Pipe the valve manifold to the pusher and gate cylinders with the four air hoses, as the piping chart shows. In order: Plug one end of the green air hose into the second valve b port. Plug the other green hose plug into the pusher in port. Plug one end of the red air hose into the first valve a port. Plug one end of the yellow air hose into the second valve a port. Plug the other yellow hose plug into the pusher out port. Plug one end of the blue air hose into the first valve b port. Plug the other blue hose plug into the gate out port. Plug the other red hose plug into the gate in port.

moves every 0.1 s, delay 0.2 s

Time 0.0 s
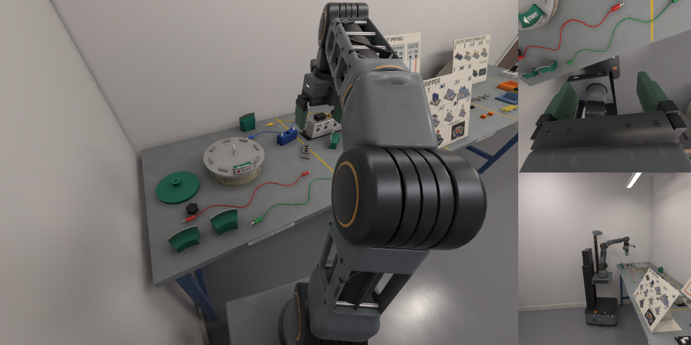C544 R534563365500600501596500527094e529536283 E484544

hold
E509503
E533510
E567520
E600531
E624538
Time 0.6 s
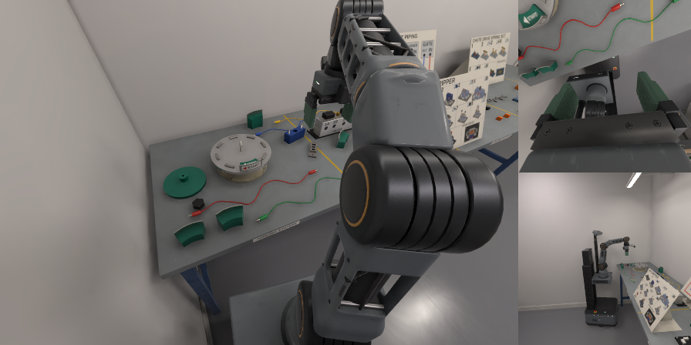C545 R544563362500600501598500521094e533536281 E488546

E632541
E625538
E603531
E569521
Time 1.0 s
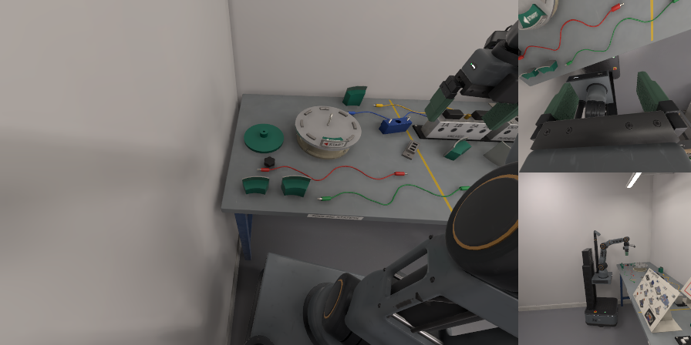C554 R601560326500600500596500471094e552533260 E517555

hold
hold
hold
hold
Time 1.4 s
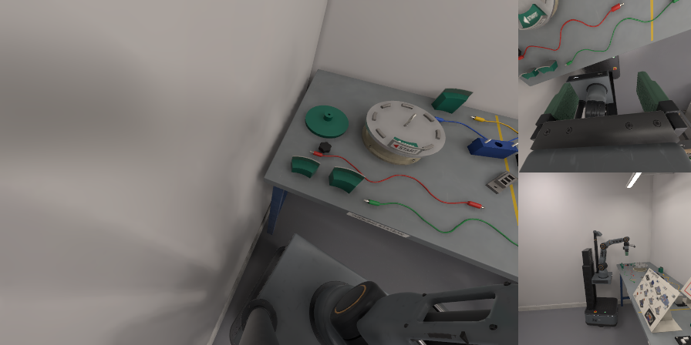C559 R623559293500600500583500444094e557532244 E535560

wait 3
R500498500
R500494500e500494500
R500488500e500487500
R500483500e500482500
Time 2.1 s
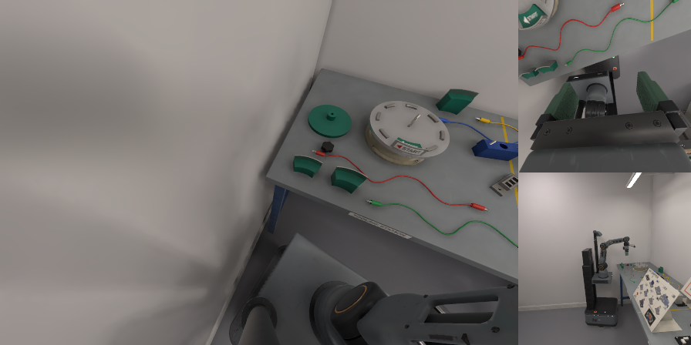C559 R624559292500600500582500443094e557532244 E535560

R500479500e500480500
R500475500e501479501
R500475500e501479501
R500478500e501479500
